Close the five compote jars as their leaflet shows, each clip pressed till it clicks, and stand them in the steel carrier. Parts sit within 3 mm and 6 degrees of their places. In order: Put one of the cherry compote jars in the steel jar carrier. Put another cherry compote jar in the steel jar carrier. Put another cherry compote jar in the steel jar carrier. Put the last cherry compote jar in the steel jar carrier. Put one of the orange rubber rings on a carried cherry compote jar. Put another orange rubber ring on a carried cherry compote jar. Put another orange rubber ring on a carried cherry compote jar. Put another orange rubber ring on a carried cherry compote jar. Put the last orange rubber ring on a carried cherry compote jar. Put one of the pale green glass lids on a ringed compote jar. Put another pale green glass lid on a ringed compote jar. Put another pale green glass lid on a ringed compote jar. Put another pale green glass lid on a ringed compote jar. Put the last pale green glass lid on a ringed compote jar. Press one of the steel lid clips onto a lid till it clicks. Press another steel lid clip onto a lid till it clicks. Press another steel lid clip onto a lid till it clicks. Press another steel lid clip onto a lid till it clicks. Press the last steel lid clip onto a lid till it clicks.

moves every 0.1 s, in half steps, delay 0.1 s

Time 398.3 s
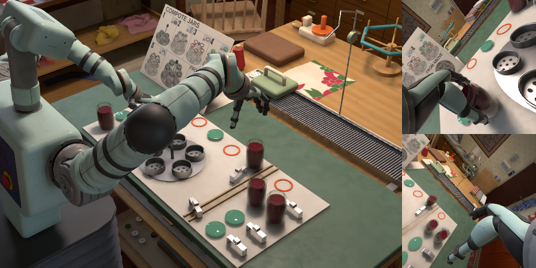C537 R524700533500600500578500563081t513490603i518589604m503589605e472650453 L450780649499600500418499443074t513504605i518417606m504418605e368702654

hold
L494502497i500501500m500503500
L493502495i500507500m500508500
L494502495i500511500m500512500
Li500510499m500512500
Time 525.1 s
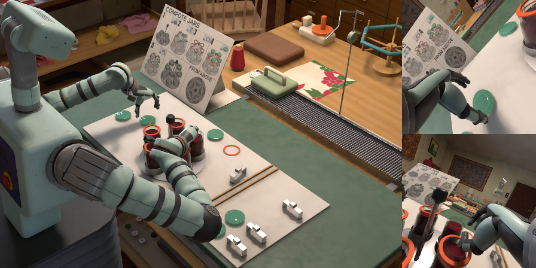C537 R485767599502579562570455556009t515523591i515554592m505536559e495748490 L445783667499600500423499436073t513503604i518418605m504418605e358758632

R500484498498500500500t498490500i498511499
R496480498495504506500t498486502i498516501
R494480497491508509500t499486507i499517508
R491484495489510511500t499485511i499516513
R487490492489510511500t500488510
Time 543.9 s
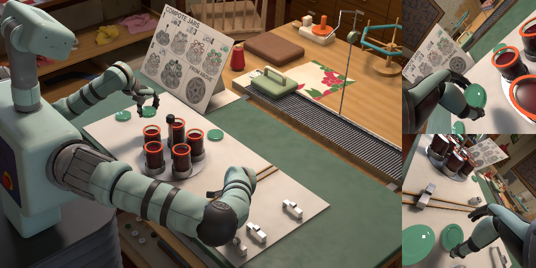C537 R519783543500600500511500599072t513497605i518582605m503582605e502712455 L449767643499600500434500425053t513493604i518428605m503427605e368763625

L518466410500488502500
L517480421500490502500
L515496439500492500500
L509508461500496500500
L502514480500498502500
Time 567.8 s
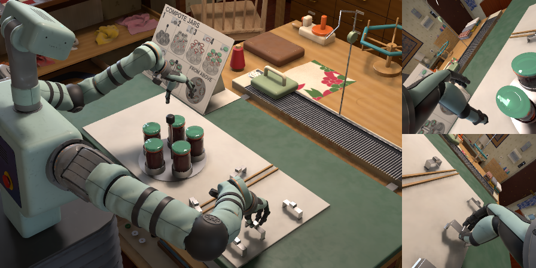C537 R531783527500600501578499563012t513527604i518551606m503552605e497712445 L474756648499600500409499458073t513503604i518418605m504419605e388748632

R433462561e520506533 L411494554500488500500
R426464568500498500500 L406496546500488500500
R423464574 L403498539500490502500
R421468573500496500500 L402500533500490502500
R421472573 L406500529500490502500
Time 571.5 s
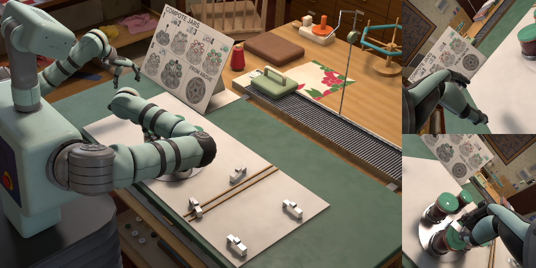C537 R457764600500600500573500568011t513526605i517550605m503551605e493724531 L429754669499600500418499443073t513503604i518418605m504419605e349750639

R496514498
R500514498t501511496i500494498m500497499
R500516498
R500514498
R500512498
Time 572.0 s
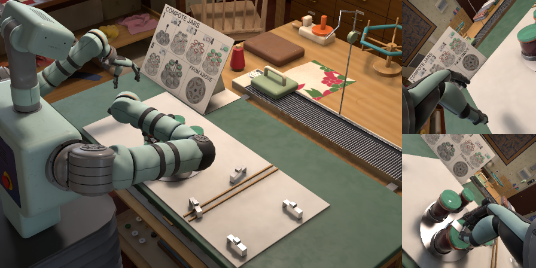C537 R457766599500600501573499568011t513527604i518550605m503551605e493726530 L429754669499600500418499443073t513503604i518418605m504419605e349750639

R500502498
R500494498
R502490498
R502488498
R500490498
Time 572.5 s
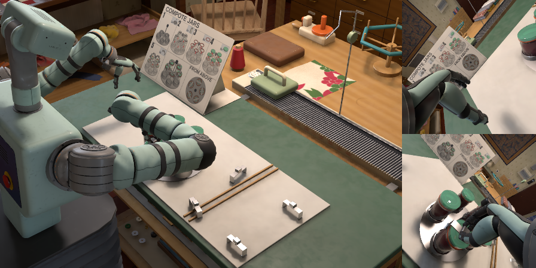C537 R457765599500600500573500568012t513527604i518551605m503551605e493725531 L429754669499600500418499443073t513503604i518418605m504419605e349750639

hold
hold
hold
R498504498500498500500
R498510498500496500500
R500510498
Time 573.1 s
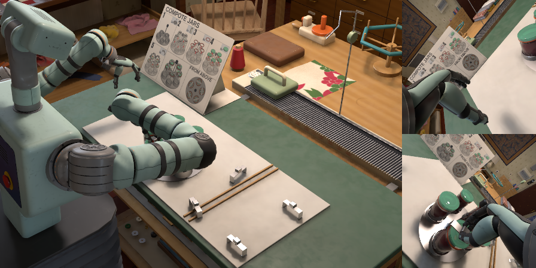C537 R457765600500600500572500569012t513527604i518551605m503551605e493724531 L429754669499600500418499443073t513503604i518418605m504419605e349750639

R500508498500498500500
hold
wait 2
R500502498t501506499i500497499m500498499
R498500498t500501500i500501500m500500501
Rt500499500m500501500
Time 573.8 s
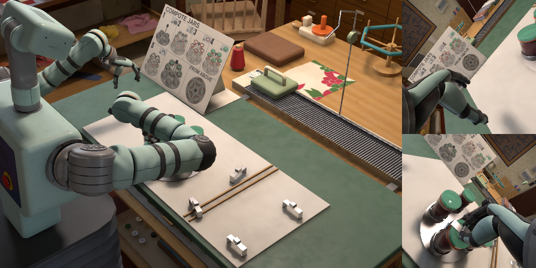C537 R457766599500600500571500570012t513526604i518551605m503551605e493726530 L429754669499600500418499443073t513503604i518418605m504419605e349750639

R500498498t500499500i500502500m500502500
R500484496t500498500i500502500m500503500
R503472490500502500500t500498500i500503500m500504500
R520480468500508500500t500491500i500509500m500510500
R537496442500514500500t500493500
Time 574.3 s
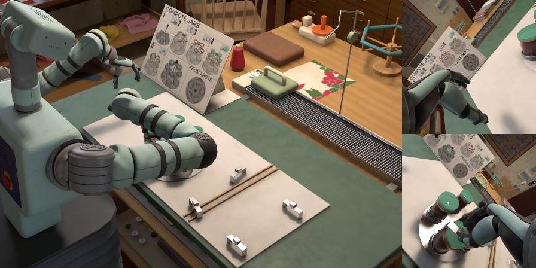C537 R458763599500600500572500570018t513523604i518553605m503554606e494723530 L429754669499600500418499443073t513503604i518418605m504419605e349750639

R549512425500516500500i500507500e536502436
R552522419500516500500e535510425
R552528419498518500500e531510423
R551534421498518500500
R553534424498518500500
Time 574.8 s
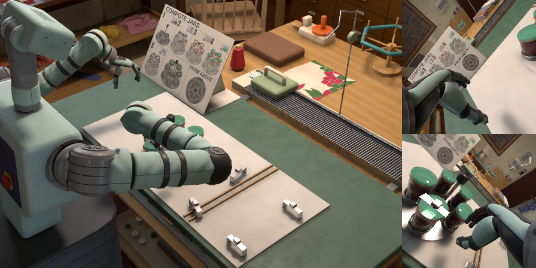C537 R470765580500600501581500558033t513517604i518562605m503563605e503724513 L429754669499600500418499443073t513503604i518418605m504419605e349750638

R553532426498518500500
R553532426498518498500
R553532426500516498500
R541530438500514500500
R530526451498510500500
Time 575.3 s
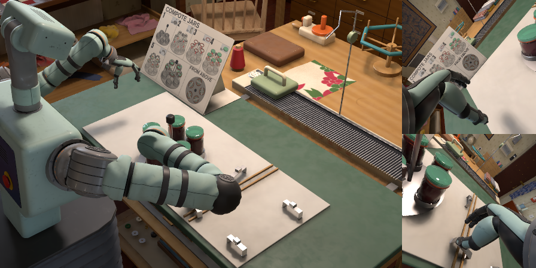C537 R485774559500600501590499545033t513516604i518562605m503563605e507725488 L429754669499600500418499443073t513503604i518418605m504419605e349750638

R520518466498508500500
R512510479
R505504489
hold
hold
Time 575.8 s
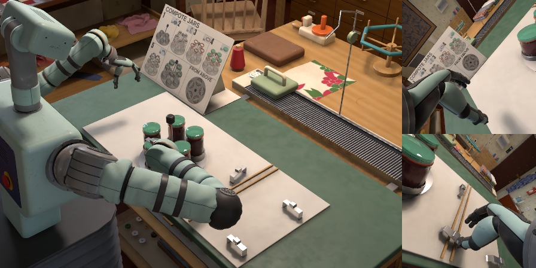C537 R490778551500600500592500539033t513516604i518562605m503563605e506725479 L429754669499600500418499443073t513503604i518418605m504419605e349750638

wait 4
R498502502
hold
hold
hold
R500518498
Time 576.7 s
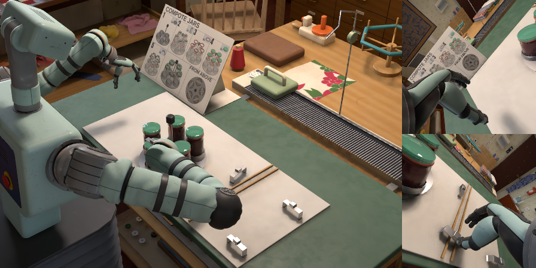C537 R490778552500600500592500539033t513516604i518562605m503563605e506725479 L429754669499600500418499443073t513503604i518418605m504419605e349750638

R502534498
R502534496
R500528496
R498520498
R498514498
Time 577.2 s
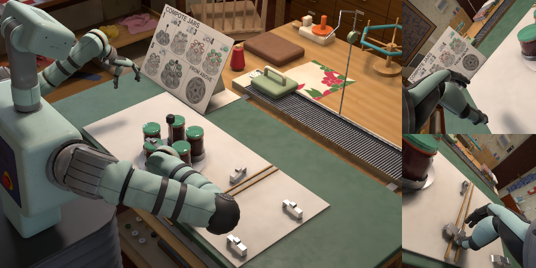C537 R490784551500600500592500539033t513516604i518562605m503563605e505729478 L429754669499600500418499443073t513503604i518418605m504419605e349750638

hold
hold
hold
R498504500t500506500i500496500m500495500
R498506502
R498506500i500496500m500494500
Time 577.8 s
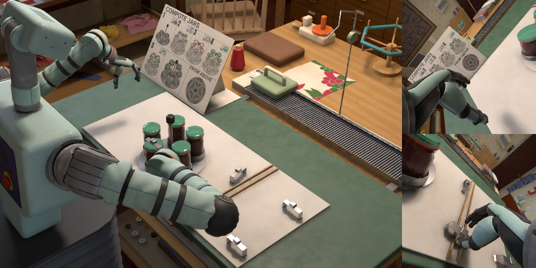C537 R490786551500600500592500539032t513517604i518562605m503562605e505730478 L429754669499600500418499443073t513503604i518418605m504419605e349750638

Rt500505500i500496500m500494500
Rt500504500i500496500m500494500
Rt500504500i500496500m500494500
Rt500504500i500496500m500494500
Rt500504500i500496500m500494500
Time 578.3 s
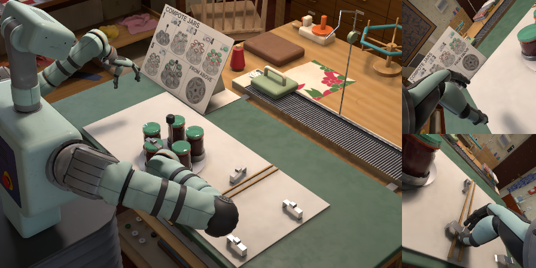C537 R490787551500600500592500539016t513525605i518555605m503553606e505731478 L429754669499600500418499443073t513503604i518418605m504419605e349750638

Rt500499500i500496500m501499499
R498500500i500495500
R498492500t500503499i500499500m501497499
R498482500500502500500t500509498i500499499m500496499
R498462504500504500500t501513497i500497499m500495499
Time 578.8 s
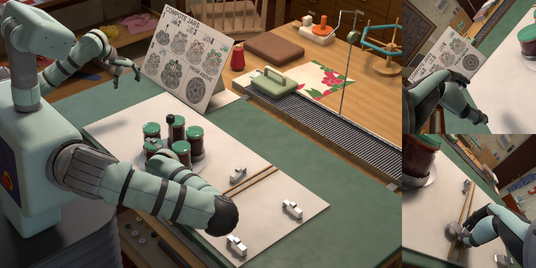C537 R490786551500600500592500539014t513524605i518550606m504550605e505730479 L429754669499600500418499443073t513503604i518418605m504419605e349750638

R497442510500504500500t501514496i500494498m500494498e511466523
R497428524500506500500e516456538
R497420540500508500500e516452556
R499428558500510500500
R499440574500510500500t500511497
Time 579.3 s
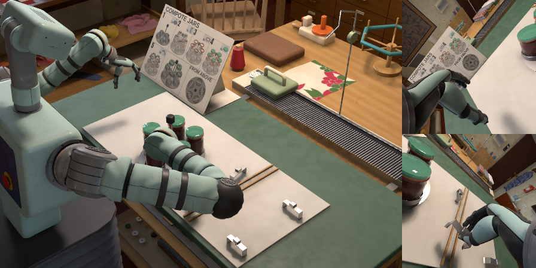C537 R490769557500600500594500534011t514527605i518552605m504550606e508721487 L429754669499600500418499443073t513503604i518418605m504419605e349750639

R496450584500508500500
R494460590500508500500
R498470590500510498500
R500476589502510498500
R501484593502508500500e467498579
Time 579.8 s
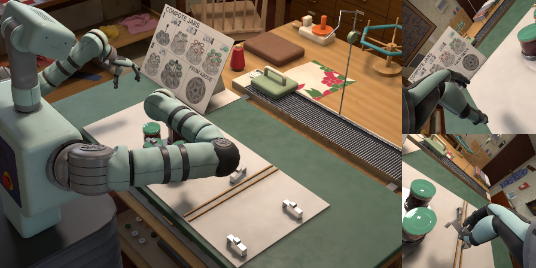C537 R489756580500600499597500525011t514527605i518551605m504550606e506712512 L429754669499600500418499443073t513503604i518418605m504419605e349750639

R501490595502508500500e459506580
R499492595502508498500e453506579
R498496590502508498500
R498506572502506498500
R496514552504506498500
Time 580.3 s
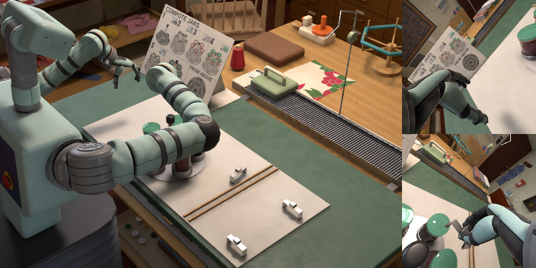C537 R489753607500600498599501517011t514527605i518551605m504550606e494711534 L429754669499600500418499443073t513503604i518418605m504419605e349750638

R497518530
R499518512
R502512502t499511497m500493497
R502506498
hold
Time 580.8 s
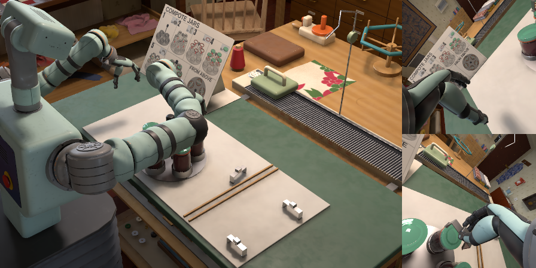C537 R489756615500600500599500514011t514527605i518551605m503549606e488714541 L429754669499600500418499443073t513503604i518418605m504419605e349750639

hold
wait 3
R500500496
hold
hold
hold
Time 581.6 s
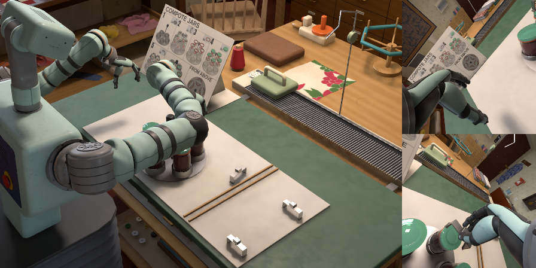C537 R489756615500600500599500514011t513526605i518551605m503549606e488714540 L429754669499600500418499443073t513503604i518418605m504419605e349750638

R500508500500488500500
R502516502500478500500
R504526500500484500500
R502534498
R498530498
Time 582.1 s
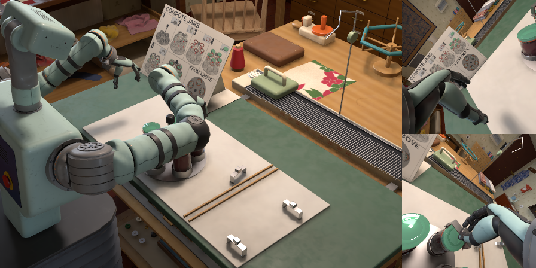C537 R490760616500600500597500525011t513526605i518551605m503549606e489716539 L429754669499600500418499443073t513503604i518418605m504419605e349750638

R498522500
R498518500
R498516498
R500512498
R500512498
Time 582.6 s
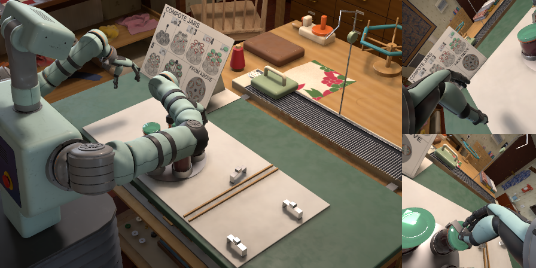C537 R489766616500600500597500525011t513526605i518551605m503549606e488720538 L429754669499600500418499443073t513503604i518418605m504419605e349750638

hold
hold
R500500500
R500492500
R500490500
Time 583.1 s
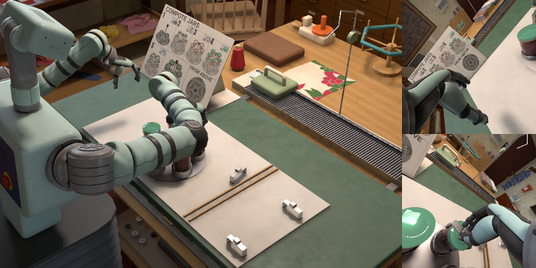C537 R489766616500600500597500525011t513526605i518550605m503549606e488720539 L429754669499600500418499443073t513503604i518418605m504419605e349750638

R500488498t500511497i499496499m501494497
R498490496t500512496i499495498
hold
hold
R500498498
hold
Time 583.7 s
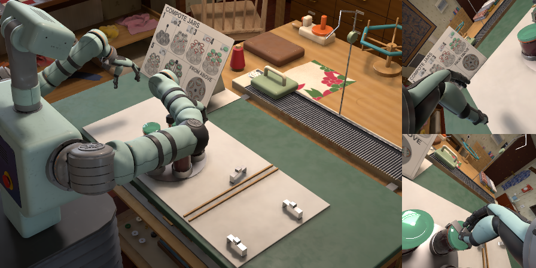C537 R489764616500600500597500525011t513526605i518551605m504549606e488719539 L429754669499600500418499443073t513503604i518418605m504419605e349750639

hold
R498502498500498500500
R498506498500496500500
R500508498
R500506498
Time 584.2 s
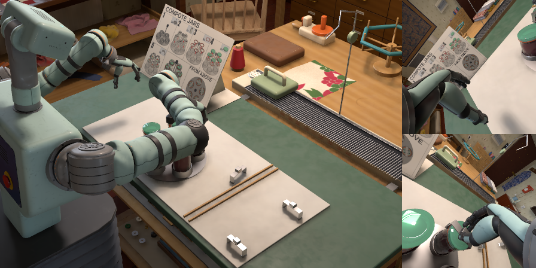C537 R489765616500600500597500526011t513526605i518551605m504549606e488719538 L429754669499600500418499443073t513503604i518418605m504419605e349750638

hold
R500498496
hold
hold
R498498500t500509498i499496499m500495498
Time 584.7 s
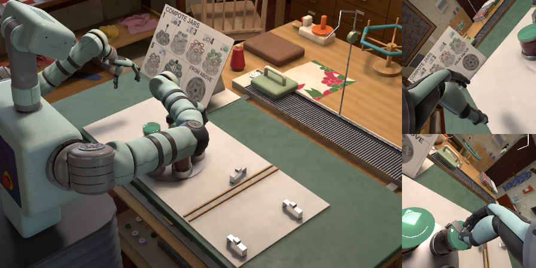C537 R490765616500600500596500526011t513526605i518551605m504549606e488720538 L429754669499600500418499443073t513503604i518418605m504419605e349750639

Rt500503499i500499499m500498499
Rt500499500i500501500m500501500
R498494498t500499500i500501500
R503480494t500499500i500502500m500502500
R510470487500498500500t500498500i500503500m500503500
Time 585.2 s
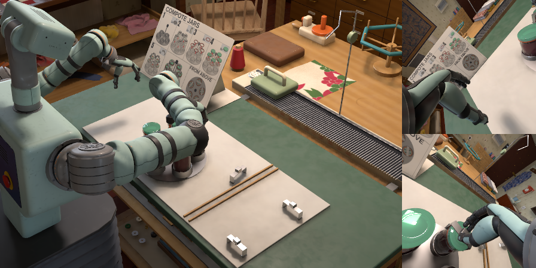C537 R489765616500600500596500526014t513524605i518552605m504550606e488719539 L429754669499600500418499443073t513503604i518418605m504419605e349750639

R530480465500494500500t500495500i500506500m500508500
R553496440500492500500t500492500i500510501m500512500
R569506427500490500500i500507501
R575510426500488500500
R577516428500488500500t500499500i500501500
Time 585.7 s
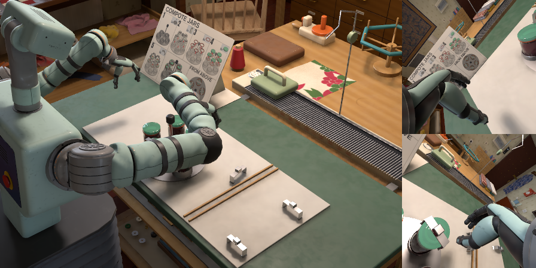C537 R500761605501600500595499532031t513517605i518561606m504561606e498719526 L429754669499600500418499443073t513503604i518418605m504419605e349750638

R578520431500490500500
R578522431500490500500
R578522433498490500500
R576522430500490500500
R573522430500488500500
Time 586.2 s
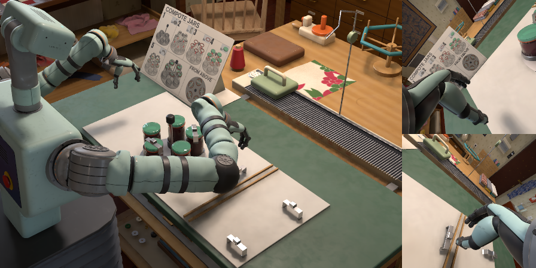C537 R522766586501600500591499542034t513516605i518562606m504563606e507721502 L429754669499600500418499443073t513503604i518418605m504419605e349750638

R571522430500488500500e508490430
R571520428500490500500
R573520426500490500500
R573524426500490500500
R573524426500490500500
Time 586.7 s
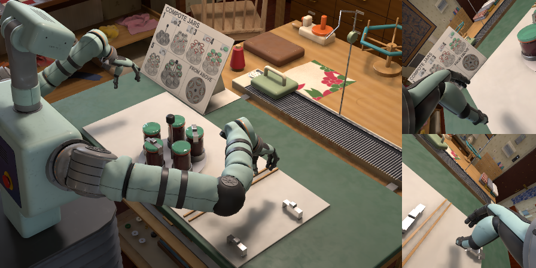C537 R542771567500600500586500552034t513516605i518562606m504563606e508720482 L429754669499600500418499443073t513503604i518418605m504419605e349750638

R571522430500490500500
R557516442500490500500
R543512457500492498500
R527508473
R514506482500498500500
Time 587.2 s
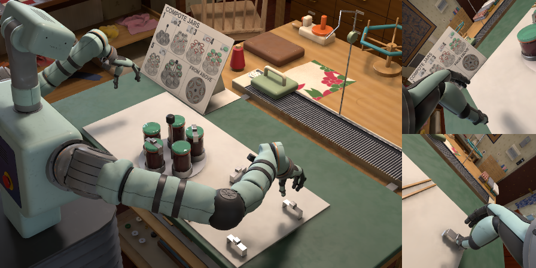C537 R560776550500600500580500559034t513516605i518562606m504563606e507719472 L429754669499600500418499443073t513503604i518418605m504419605e349750638

R505504491
hold
hold
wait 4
R498500502
hold
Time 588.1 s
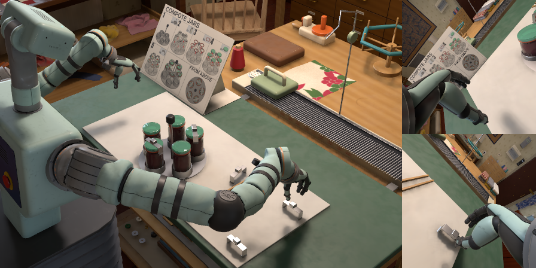C537 R562777548500600500580500560034t513516605i518562606m504563606e507719471 L429754669499600500418499443073t513503604i518418605m504419605e349750638

R498502500
hold
hold
R498516500
R498534502500498500500
R496538502
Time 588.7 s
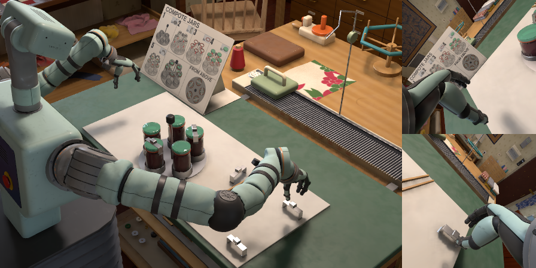C537 R562778548500600500580500560034t513516605i518562606m504563606e507720472 L429754669499600500418499443073t513503604i518418605m504419605e349750638

R496532500
R498522500
R498516500
R498510500
hold
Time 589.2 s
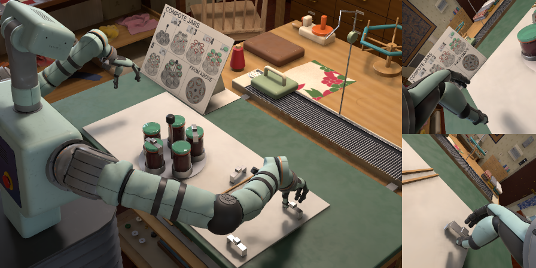C537 R561786549500600500579500561034t513516605i518562606m504563606e506724474 L429754669499600500418499443073t513503604i518418605m504419605e349750638

hold
hold
R498502496t500507500i500494500m500494500
R498504496
Rt500507500i500493500m500494500
Rt500506499i500493499m500494499
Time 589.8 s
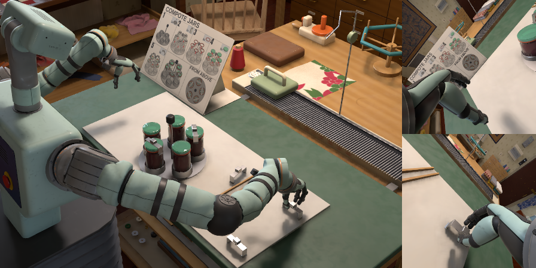C537 R561787548500600500579500561023t513522605i518557606m504558606e506724473 L429754669499600500418499443073t513503604i518418605m504419605e349750638

Rt500505500i500493500m500494500
Rt500505500i500494500m500494500
Rt499500500i500499500m500495500
Rt500502499i500497499m500499499
Rt501507498i500495499m500499499
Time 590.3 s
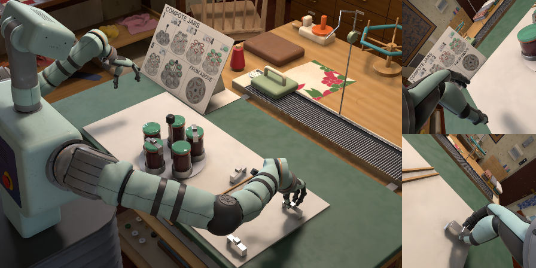C537 R561787548500600500579500561014t513525605i518551606m504551606e506724473 L429754669499600500418499443073t513503604i518418605m504419605e349750638

R498500498t501512497i500493498m500498499
R500490500t501513496i499492497m500497498
R498478502m500496498
R487464509500496500500t501512496i499492497m500495498
R476452517500492500500m500496499
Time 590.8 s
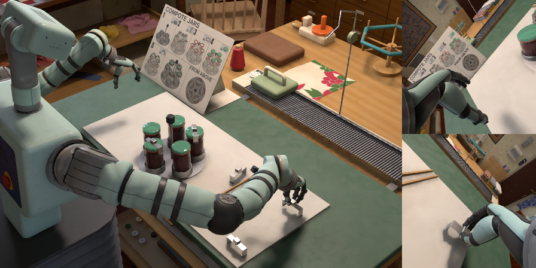C537 R561783549500600500579500561012t513527604i517550605m503552605e506723473 L429754669499600500418499443073t513503604i518418605m504419605e349750638

R456448533500488500500i500491497
R438450549500484500500
R429454560500482500500e508478519
R426458566500482500500
R427460570500482502500
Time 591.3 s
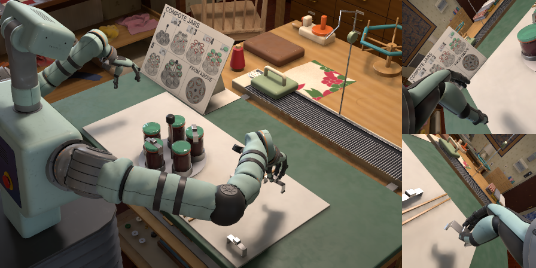C537 R546770561501600500570499571011t513527604i518550606m503552605e508717474 L429754669499600500418499443073t513503604i518418605m504419605e349750638

R429462570500484502500
R428468568502484500500
R424472568502482500500
R426474568500482500500
R427476570500482500500
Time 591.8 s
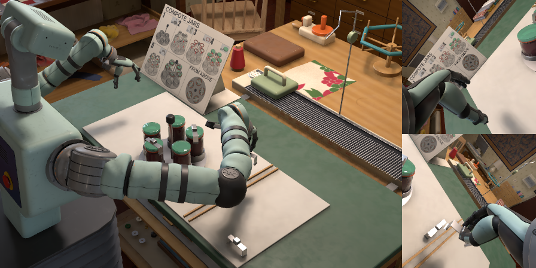C537 R527760581501600500557499582011t513527604i518550606m503552605e509716486 L429754669499600500418499443073t513503604i518418605m504419605e349750639

R425476572500484500500
R423476572500484500500
R424476570502482502500
R426476568502482502500
R426480566500484500500
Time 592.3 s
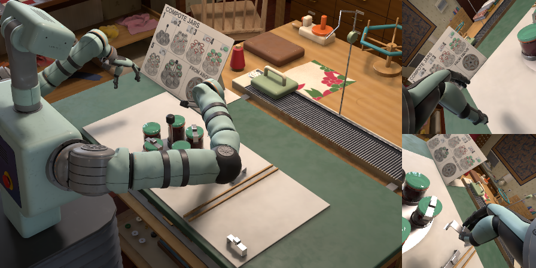C537 R506753601500600500543500590011t513527604i518550606m503552605e507715505 L429754669499600500418499443073t513503604i518418605m504419605e349750639

R424484566500484500500
R422488567502482500500
R420494569502482500500
R420500569502484500500
R424506566502484498500
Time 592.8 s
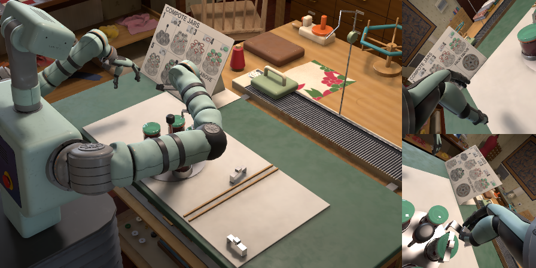C537 R485750621500600500528500596011t513527604i518550606m503552605e499713526 L429754669499600500418499443073t513503604i518418605m504419605e349750639

R442518552502486498500
R460526534502490500500
R478526514502494500500
R494522501502496500500
R500514496
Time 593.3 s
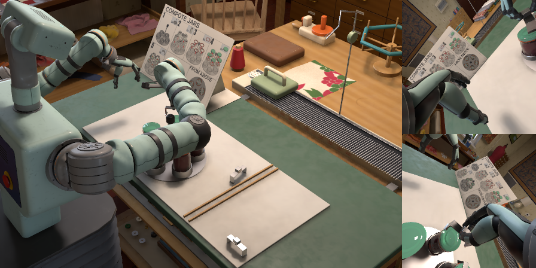C537 R473755632500600500518500598011t513527604i518550606m503552605e490715538 L429754669499600500418499443073t513503604i518418605m504419605e349750639

hold
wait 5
R500500496
hold
hold
hold
